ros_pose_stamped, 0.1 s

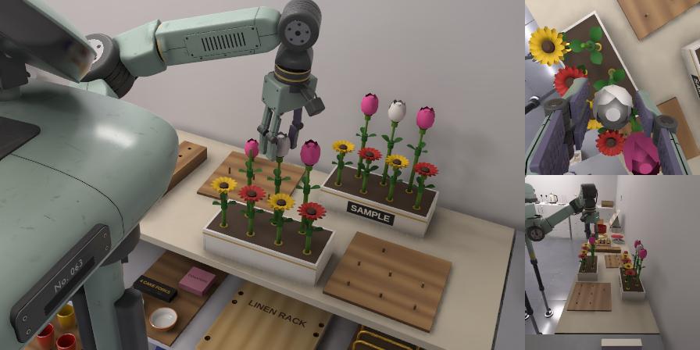R 625 -170 250, 8 10 -99, 83 -55 1, 47. Base. Camera -278 -447 799, 79 27 -55, 35 -94 4
pose: {position: {x: 0.6251, y: -0.1696, z: 0.2504}, orientation: {x: -0.879, y: -0.473, z: -0.058, w: 0.028}}
gripper: {position: 0.0466}
base: {forward: 0.0000, left: 0.0000, turn_left: 0.000}

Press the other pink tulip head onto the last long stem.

pose: {position: {x: 0.6261, y: -0.1695, z: 0.2704}, orientation: {x: -0.879, y: -0.473, z: -0.059, w: 0.028}}
